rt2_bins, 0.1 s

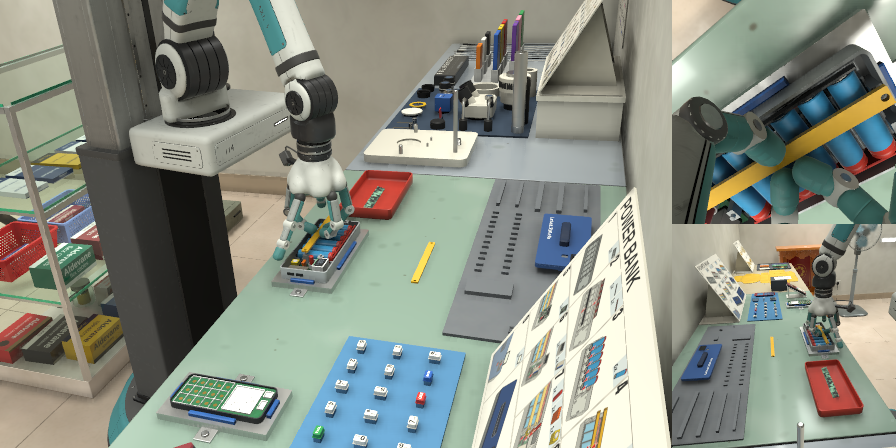R 387 -99 799, -3 0 -100, 98 18 -3, 10, tips 0 -13 133, 107 -34 135, 8 11 133, -8 11 133, -106 -35 135. Base. Camera 972 -1015 1343, -46 77 -44, 87 48 -7

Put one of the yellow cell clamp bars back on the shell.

0 128 128 128 129 128 128 255 128 128 128 128 128 128 128 128 128 128 128 128 128 128 128 128 128 128
